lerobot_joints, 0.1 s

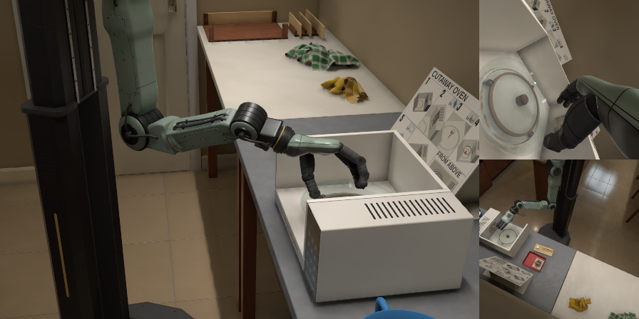R joints 18 -4 117 27 -54 -58, 616 -89 102, 53 -26 -81, 79 49 36, 77, tips 20 7 149, 27 103 150, 5 104 150, -16 105 145. Torso joints 753. Base. Camera 756 -1355 821, -25 85 -45, 96 29 0
{"j1.pos": 18.2, "j2.pos": -3.5, "j3.pos": 116.8, "j4.pos": 26.8, "j5.pos": -54.1, "j6.pos": -58.5, "grip.pos": 67, "thumb_x.pos": 19.6, "thumb_y.pos": 7.0, "thumb_z.pos": 148.8, "index_x.pos": 27.0, "index_y.pos": 102.9, "index_z.pos": 150.3, "middle_x.pos": 4.8, "middle_y.pos": 103.8, "middle_z.pos": 149.9, "ring_x.pos": -16.3, "ring_y.pos": 105.3, "ring_z.pos": 145.5, "t1.pos": 752.6, "forward.pos": 0.0, "left.pos": 0.0, "turn_left.pos": 0.0}

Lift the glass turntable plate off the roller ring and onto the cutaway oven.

{"j1.pos": 24.7, "j2.pos": -6.7, "j3.pos": 116.4, "j4.pos": 42.3, "j5.pos": -54.6, "j6.pos": -65.8, "grip.pos": 51, "thumb_x.pos": 19.6, "thumb_y.pos": 18.0, "thumb_z.pos": 148.8, "index_x.pos": 26.9, "index_y.pos": 93.0, "index_z.pos": 150.3, "middle_x.pos": 4.8, "middle_y.pos": 92.8, "middle_z.pos": 149.9, "ring_x.pos": -16.3, "ring_y.pos": 94.3, "ring_z.pos": 145.5, "t1.pos": 752.6, "forward.pos": 0.0, "left.pos": 0.0, "turn_left.pos": 0.0}
